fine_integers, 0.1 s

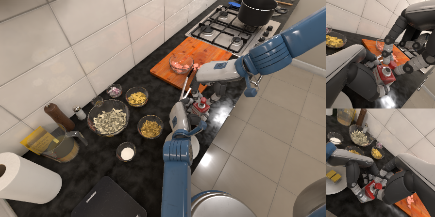R 531 163 167, 1 1 -100, 62 79 1, 18, tips 21 45 177, 34 83 178, 9 85 178, -15 61 79, -31 60 72. L 532 165 92, 40 -79 -46, -89 -45 0, 48, tips 21 -31 176, 30 -99 178, 6 -100 178, -18 -100 173, -40 -97 155. Camera 145 383 693, 57 -8 -82, -14 -99 0
53075,16279,16720,10209,29676,150,1827,2127,4487,17684,3390,8338,17753,889,8550,17811,-1456,6091,7913,-3139,5978,7233,53220,16487,9154,19607,-12073,11913,4774,2108,-3054,17641,3003,-9910,17822,560,-10005,17764,-1769,-10008,17252,-3956,-9677,15530

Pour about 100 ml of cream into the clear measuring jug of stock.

53068,13441,18474,10225,29689,122,333,2178,5361,17469,3272,7839,17591,886,8187,17675,-1445,6099,7884,-3077,5969,7243,53301,16574,9635,19640,-12032,11932,3276,2294,-7054,16437,2872,-7560,17118,558,-8953,17443,-1737,-9490,17137,-3953,-9657,15528
